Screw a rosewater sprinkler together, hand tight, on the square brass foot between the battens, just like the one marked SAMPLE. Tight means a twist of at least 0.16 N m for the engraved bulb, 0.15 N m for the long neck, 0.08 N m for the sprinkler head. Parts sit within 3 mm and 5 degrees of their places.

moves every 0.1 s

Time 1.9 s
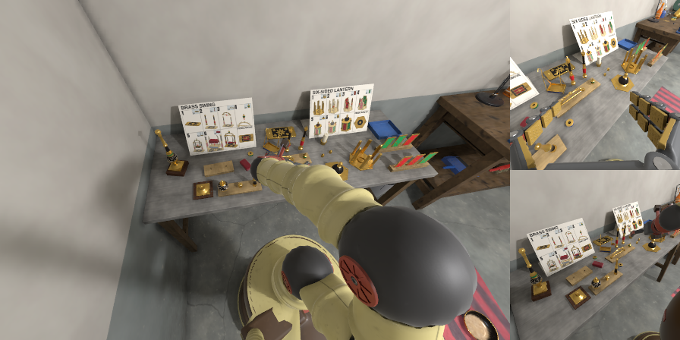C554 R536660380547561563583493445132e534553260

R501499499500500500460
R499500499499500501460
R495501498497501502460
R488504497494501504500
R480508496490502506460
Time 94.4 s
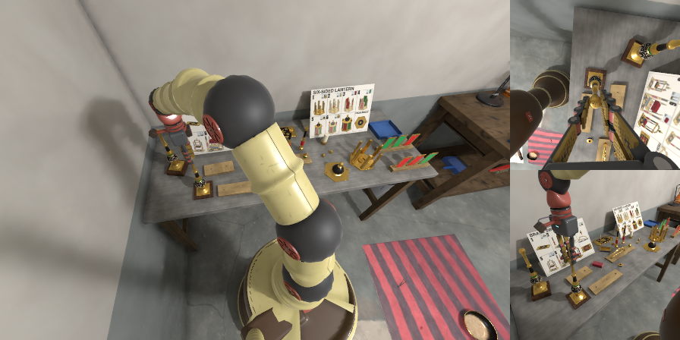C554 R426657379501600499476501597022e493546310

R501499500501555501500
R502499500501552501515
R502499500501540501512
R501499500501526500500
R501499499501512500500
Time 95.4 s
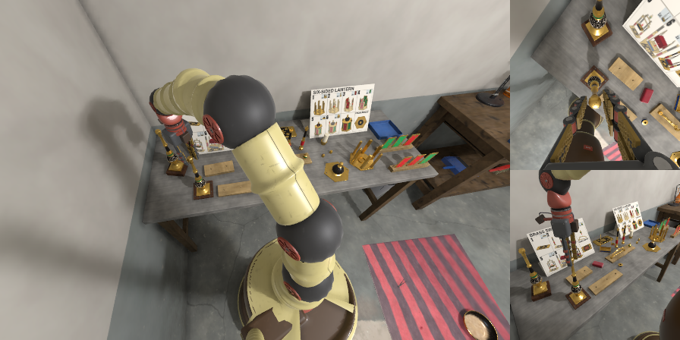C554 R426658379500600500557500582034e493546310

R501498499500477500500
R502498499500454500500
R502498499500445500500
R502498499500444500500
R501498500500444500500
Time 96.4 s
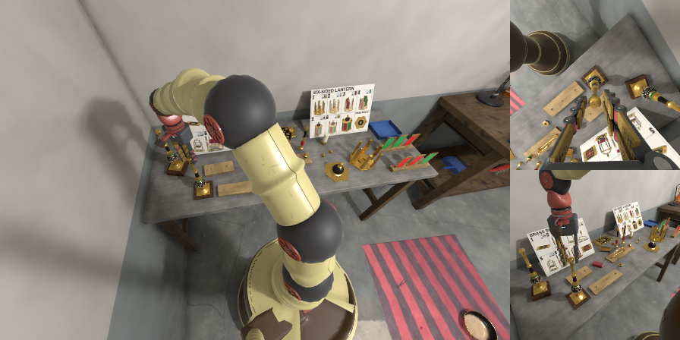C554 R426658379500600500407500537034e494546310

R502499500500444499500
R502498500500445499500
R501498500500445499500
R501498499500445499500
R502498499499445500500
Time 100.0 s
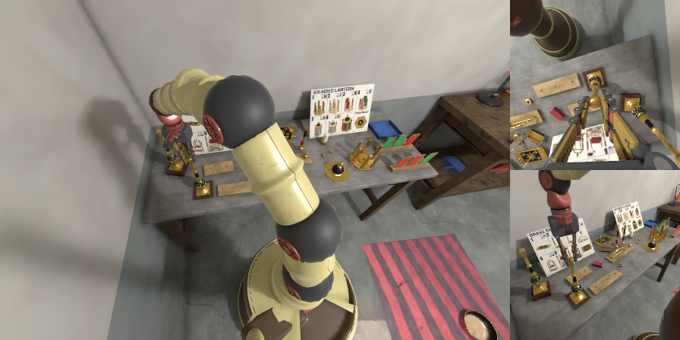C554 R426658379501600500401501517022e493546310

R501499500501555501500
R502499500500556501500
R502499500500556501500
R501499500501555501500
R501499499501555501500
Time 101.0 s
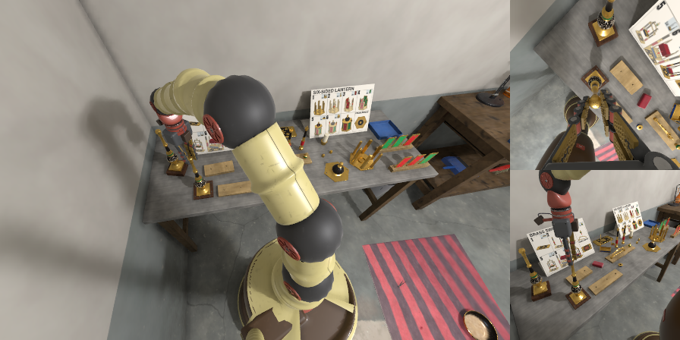C554 R426658379500600499551501586022e493547310

R502499499501513500500
hold
hold
hold
hold
R501498500
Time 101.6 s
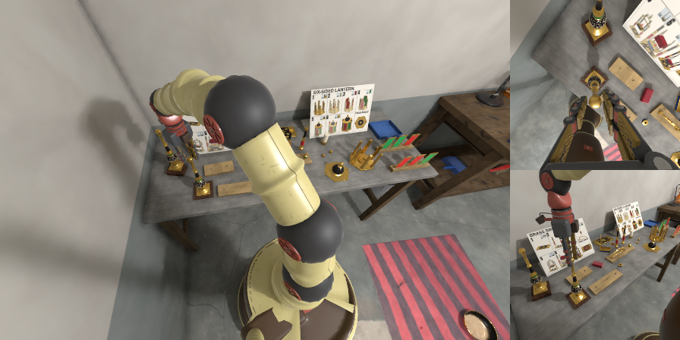C554 R427658379500600500557500582034e493546310

hold
hold
hold
R502498499500477500500
R502498499500454500500
R502498500500445500500
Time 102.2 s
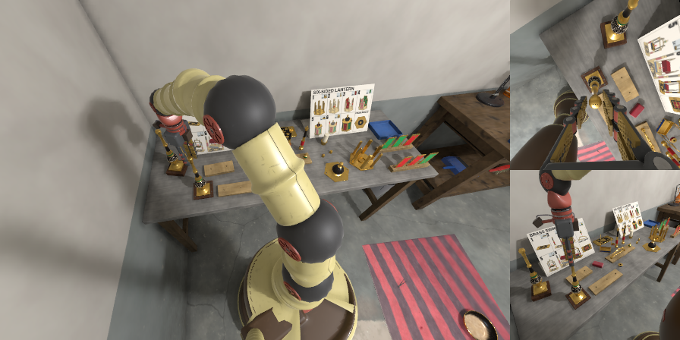C554 R426658379500600500517500599034e493546310

R502498500500444500500
R501499500500444499500
R501499499500445499500
R501498499500445500500
R502498500499445500500
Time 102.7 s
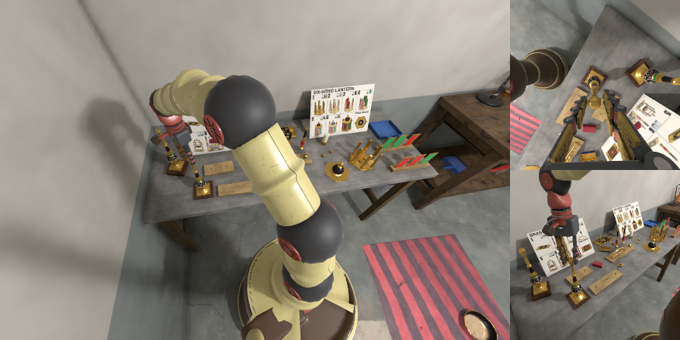C554 R426658379500600500423500564034e493546310

R503498500500445499500
R502498500500444499500
R501498499500444500500
R501499499500445500500
R502499499500445499500
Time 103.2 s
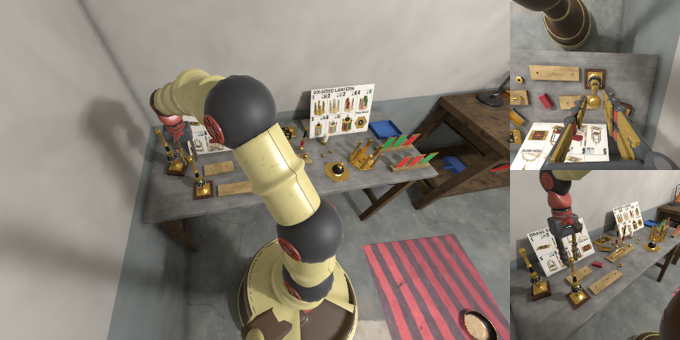C554 R426658379500600500406500465034e493546310

R502498499500445499500
R501498500500444500500
R502498500500444500500
R502498500500445499500
R502498499500445499500
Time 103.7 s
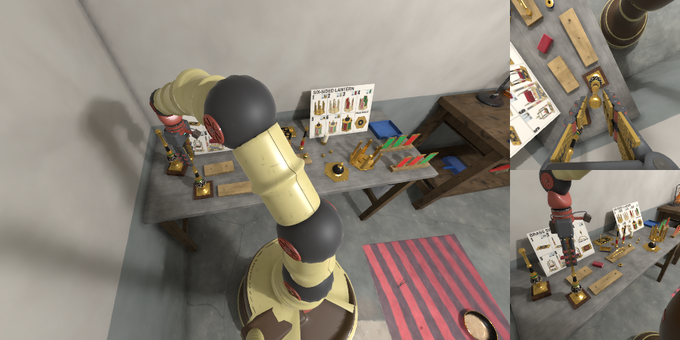C554 R426658379500600500473500404034e493546310

R501499499500445500500
R501499500500445500500
R502498500500444499500
R502498499500447499485
R501498499500460500500
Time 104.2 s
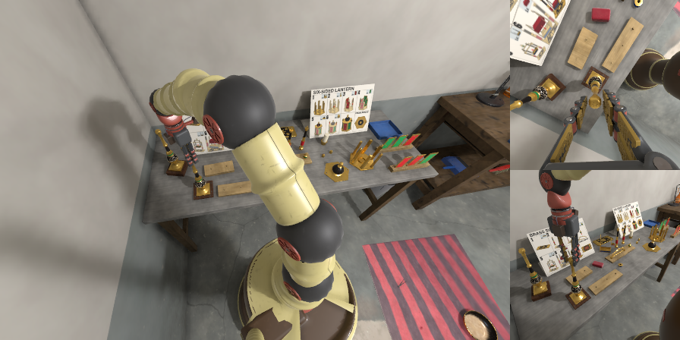C554 R426658379500600500569500427034e493546310

R501498500500474500500
R502498500500487500500
hold
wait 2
R502498499500500500494
hold
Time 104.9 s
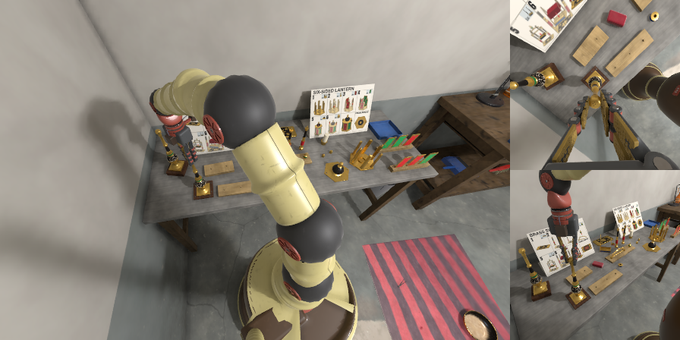C554 R426658379500600500584500446023e493546310

hold
hold
hold
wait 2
R502498499500523500500
R502498499500547501500
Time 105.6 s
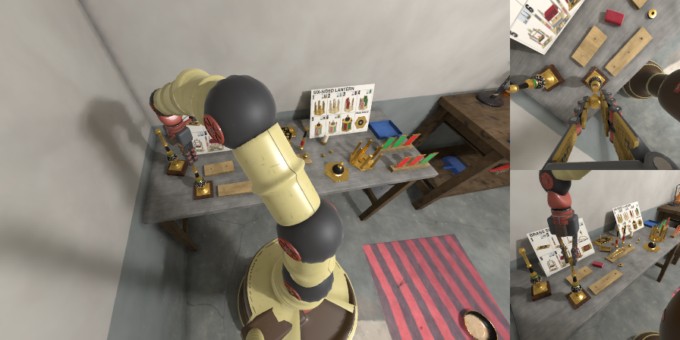C554 R427658379500600500582500443022e493546310

R502498499500555501500
R502498499500555501500
R501498499500555501500
R501498500500556501500
R502498500500556501500
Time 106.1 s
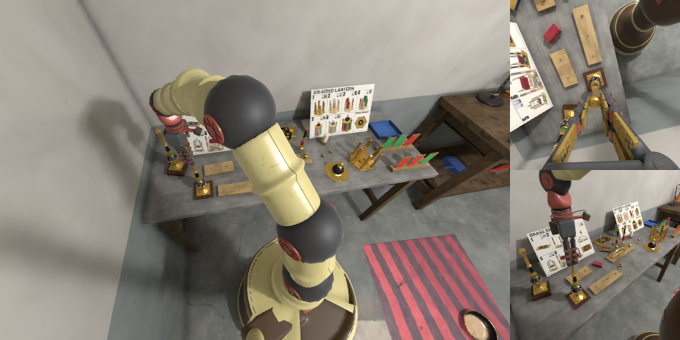C554 R427658379500600500482500402022e493546310

R502498500500555501500
R501498499501555501500
R501498499501555501500
R502498499500556501500
R502498499500556501500
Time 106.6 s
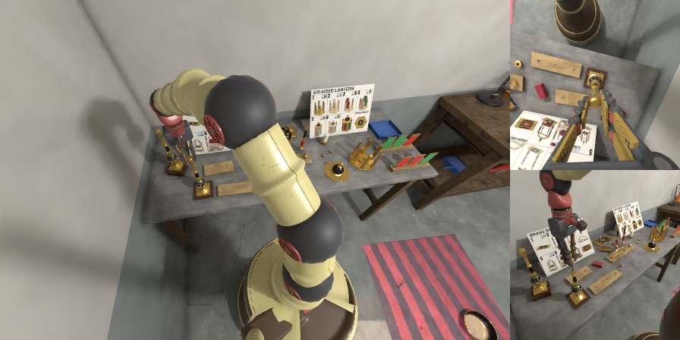C554 R427658379500600500406500466022e493546310

R501498499500555500500
R501498499500555501500
R501498500500556501500
R502498500500556501500
R501498499501555501500
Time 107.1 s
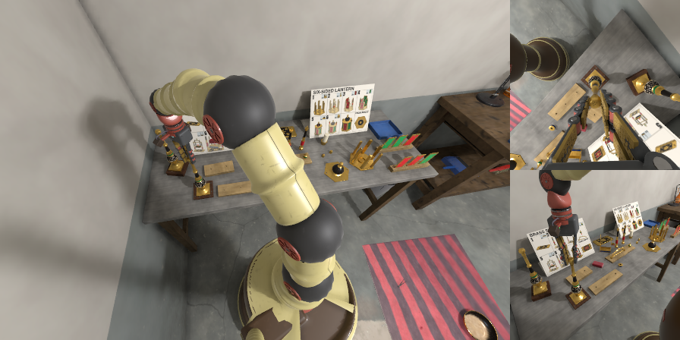C554 R427658379500600499423501564022e493546310

R501498499501555501500
R501498499501555501500
R502499500501556501500
R501499500501556501500
R501498500501553501514
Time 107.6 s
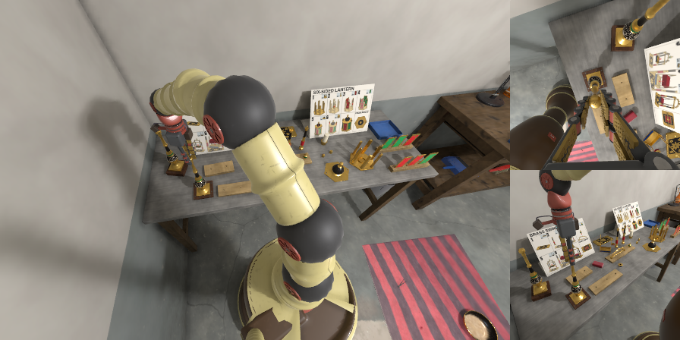C554 R426658379500600500517500599022e493546310

R502498499501540501512
R502498499501526501500
R502498499500513500500
hold
hold
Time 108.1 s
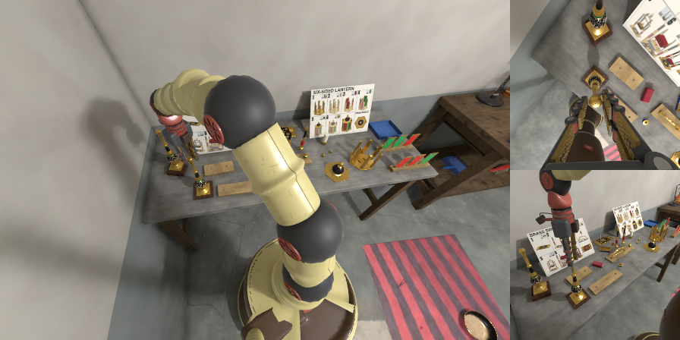C554 R427658379500600499557500582034e493546310

hold
hold
hold
R501499500500477500500
R501499500500454500500
R501498500500445500500
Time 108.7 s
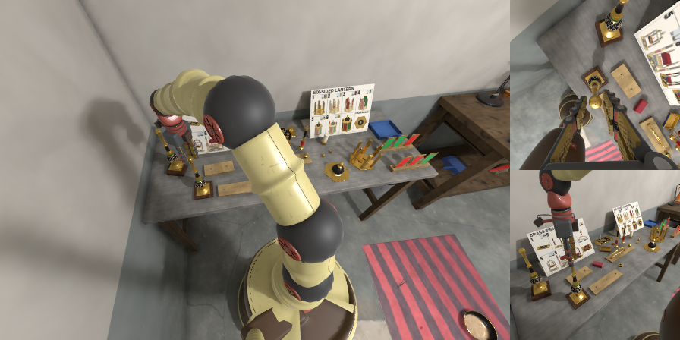C554 R426658379500600500527500596034e493546310

R502498499500444500500
R502498499500444500500
R502498499500445500500
R502498500500445499500
R502498500500445499500
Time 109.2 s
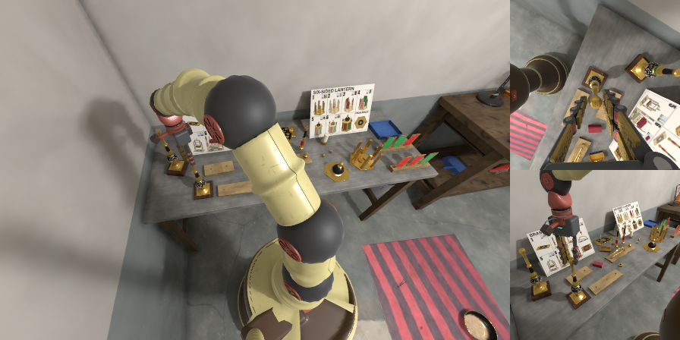C554 R427658379500600500430500571034e493546310

R501498500500445500500
R502498499500444500500
R502499499500444499500
R502499499500445499500
R501498500500445500500
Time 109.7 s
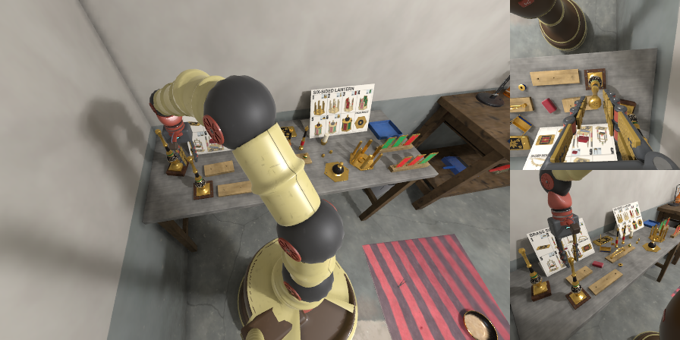C554 R426658379500600500403500475034e493546310

R502498500500445500500
R502498500500445499500
R502498499500444499500
R501498499500444499500
R501499499500445500500
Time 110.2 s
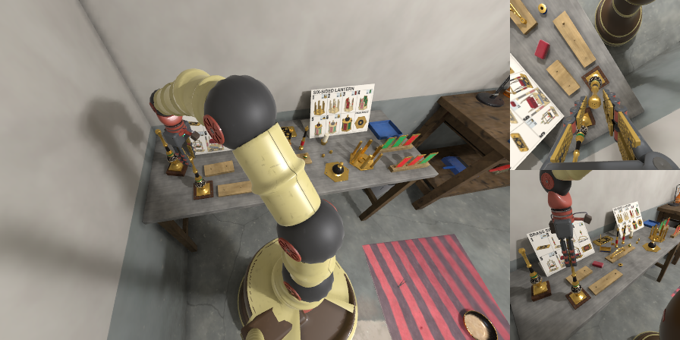C554 R427658379500600500473500404034e493546310

R501499500500445500500
R502498500500445499500
R502498500500445499500
R502498499500447500484
R502498499500459500500
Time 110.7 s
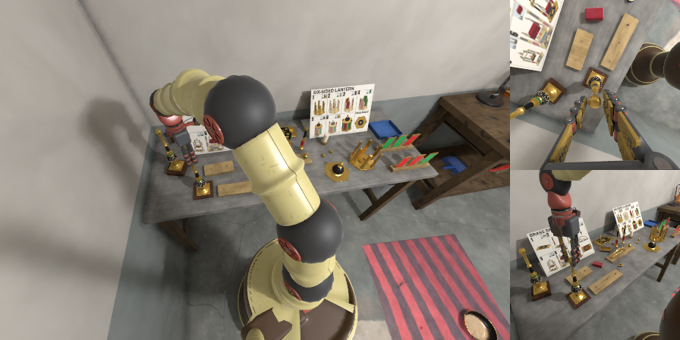C554 R427658379500600500568500427034e493546310

R502498499500474500500
R501498500500487500500
hold
hold
hold
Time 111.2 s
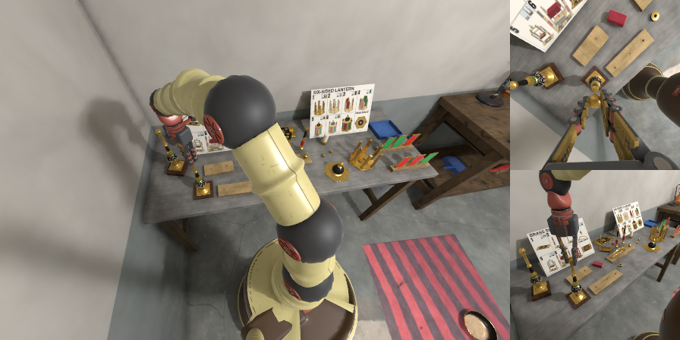C554 R427658379500600500584500446023e493546310

hold
R502499499500500500494
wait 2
R502499499500523500500
R502499499500547501500
R502499499500555501500
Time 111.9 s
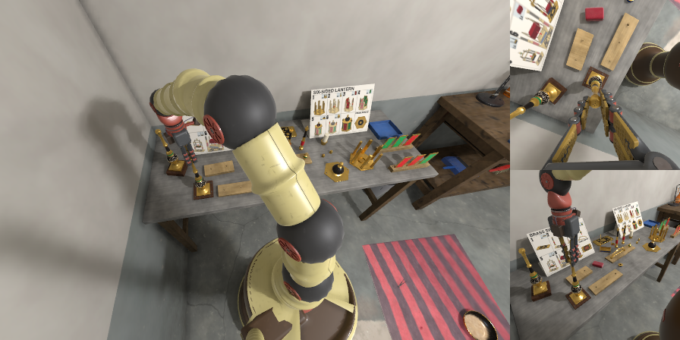C554 R427658379500600500553500415022e493546310

R502499500500555501500
R502499500500555501500
R502499500500556501500
R502499499500556501500
R502499499500555500500
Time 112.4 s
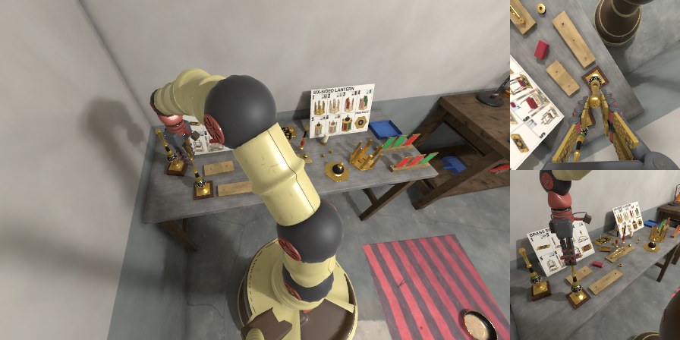C554 R427658379500600500453500412022e493546310

R502499499500555500500
R502499499500556501500
R502499499500556501500
R501499499500555500500
R501499499500555500500
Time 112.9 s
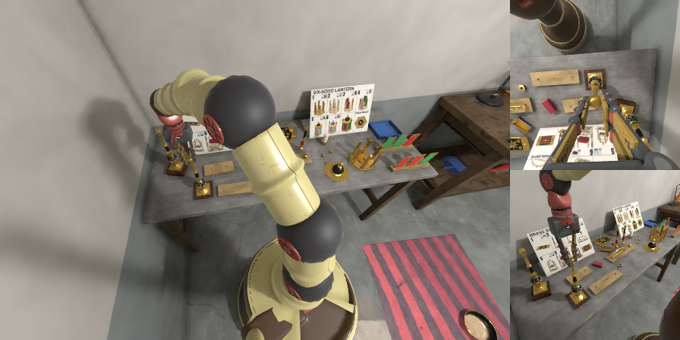C554 R426658379500600500400500496022e493546310

R501499499501556501500
R501499499501556501500
R501499499500555501500
R501499500500555501500
R501499500500555501500
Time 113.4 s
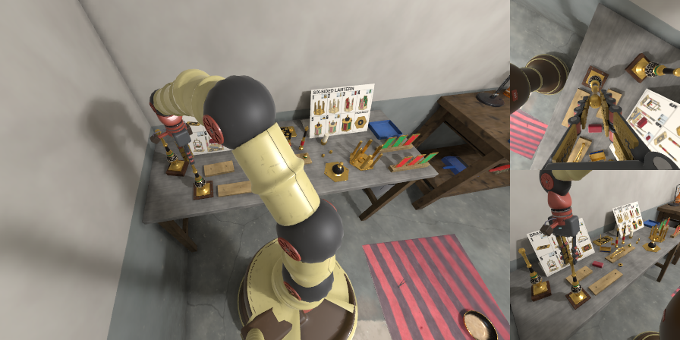C554 R426658379500600500446500584022e493546310

R501499499500556501500
R501499499501556501500
R501499499501555501500
R501499500501553501514
R501499500500541501512
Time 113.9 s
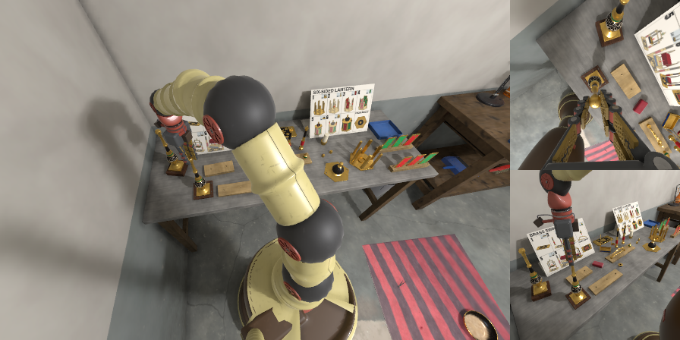C554 R426658379500600500543500590022e493547310

R501499500500526501500
R501499499501512500500
R501498499501504500500
hold
hold
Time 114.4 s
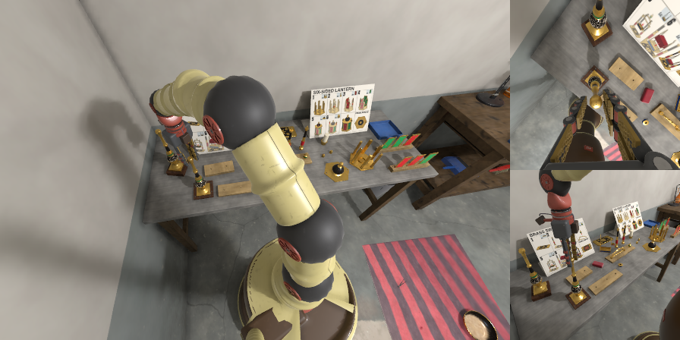C554 R426658379500600500557500582034e493546310

hold
hold
hold
R502498500500477500500
R502498500500455500500
R502498499500448500500
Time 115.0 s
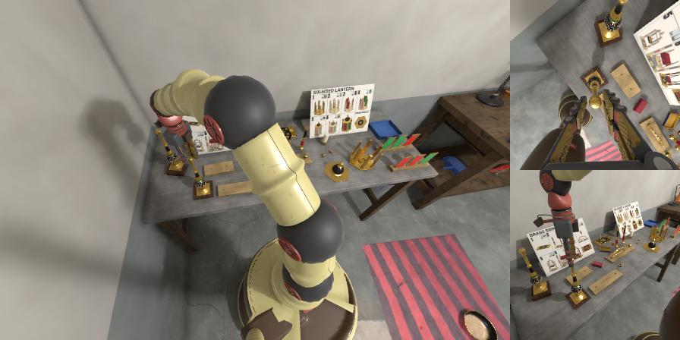C554 R427658379500600500537500593034e493546310

R502499499500447499500
R501499499500447499500
R501498500499447500500
R502498500499447500500
R502498500500447500500
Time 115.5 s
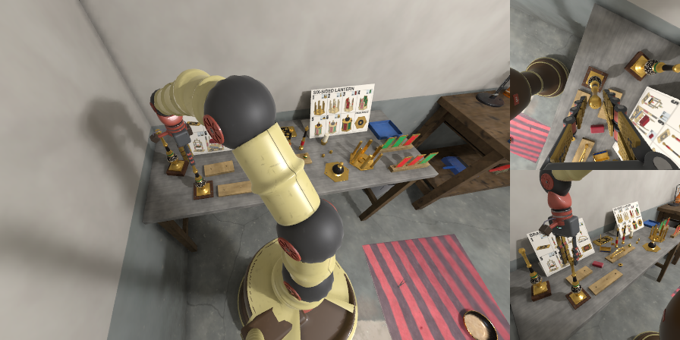C554 R427658379500600500434500575034e493546310

R502498499500447500500
R501498499500447499500
R501499499500447499500
R501499500500447500500
R502498500500447500500
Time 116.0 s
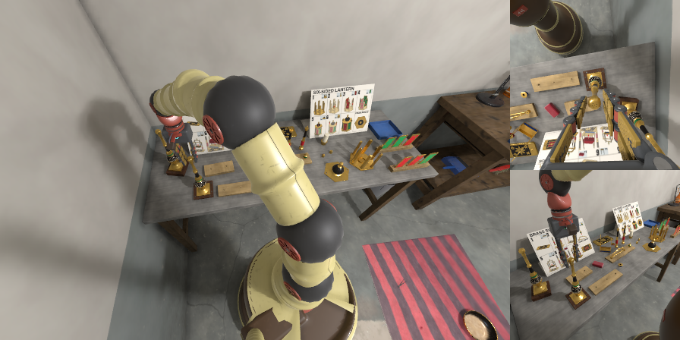C554 R426658379500600500401500485034e493546310

R503498500500447500500
R502498499500447500500
R501498499500447499500
R501498499500447499500
R501499500500447500500
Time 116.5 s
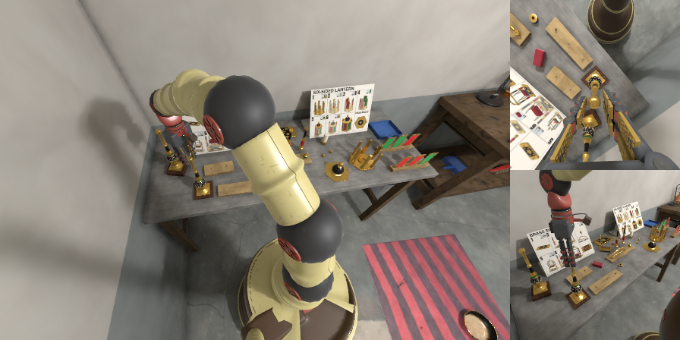C554 R426658379500600500459500409034e493546310

R502499500500447500500
R502498500500447500500
R502498499500447500500
R502498499500448499500
R501498499500447499500
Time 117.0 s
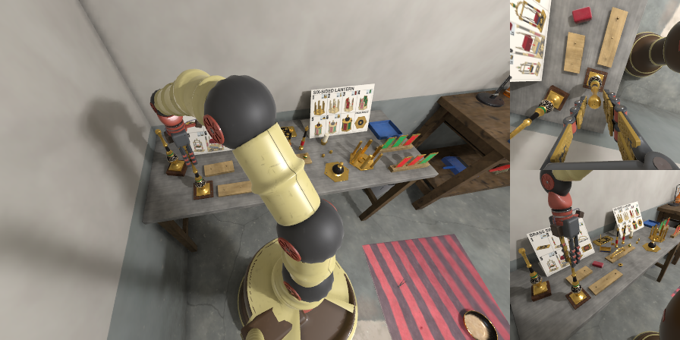C554 R427658379500600500546500411034e493546310

R501498500500447500500
R502499500500447500500
R502498500500447500500
R501498499500447500500
R501498499500450500484
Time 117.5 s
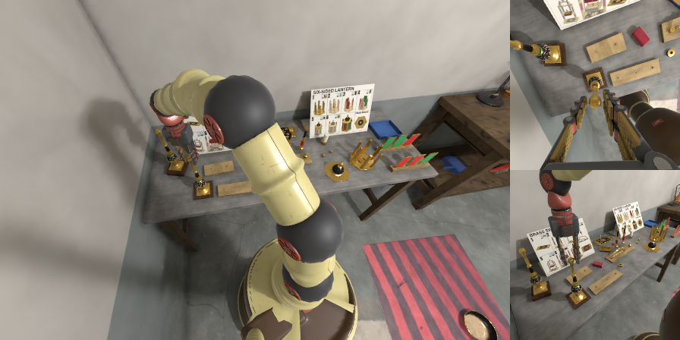C554 R426658379500600500600500501034e493546310

R502499499500461500500
R502498500500475500500
R502498500500488500500
R502498499500496500500
hold
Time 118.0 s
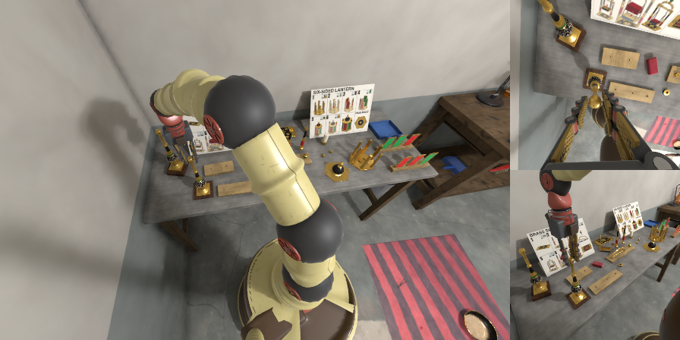C554 R427658379500600500591500542027e493546310

hold
hold
hold
R501498500500522500494
R501498500500543501500
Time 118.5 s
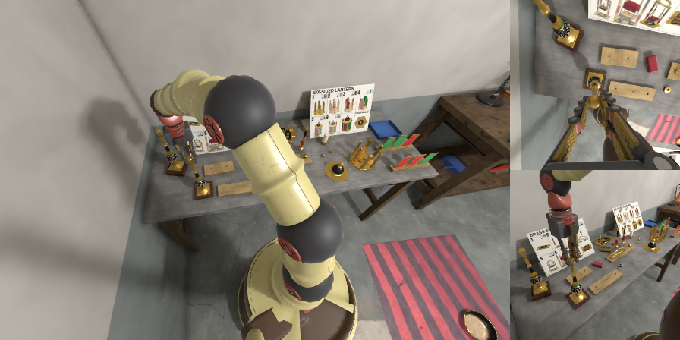C554 R427658379500600500596500530023e493546310

R501498500500551501500
R502498500500552501500
R502498500501552501500
R502498500501552501500
R501498499500551501500
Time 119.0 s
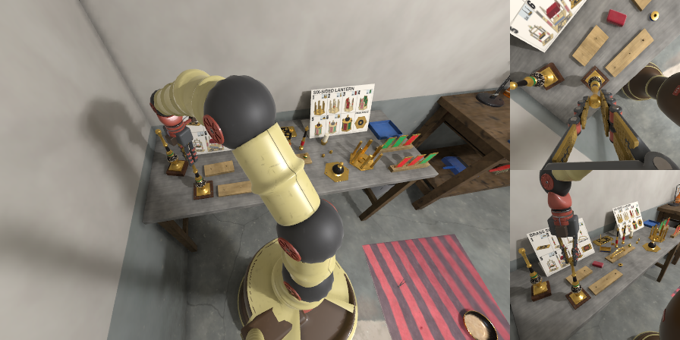C554 R427658379500600500578500438023e493546310

R501498499500551501500
R502498499500552501500
R502498499500552501500
R502499500501552501500
R502499500501552500500
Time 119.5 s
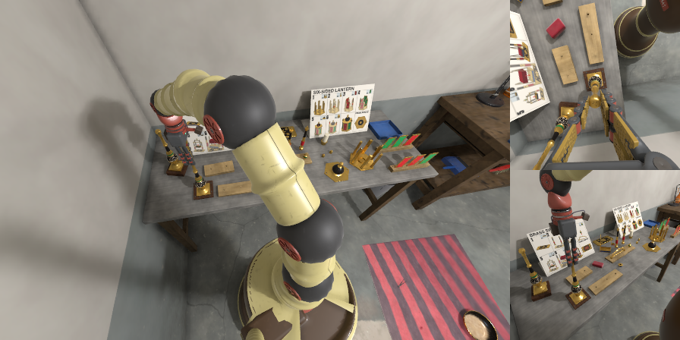C554 R426658379500600500493500400023e493546310

R502499499500552500500
R502499499500552501500
R502499499500552501500
R502499499500552500500
R502499499500551500500
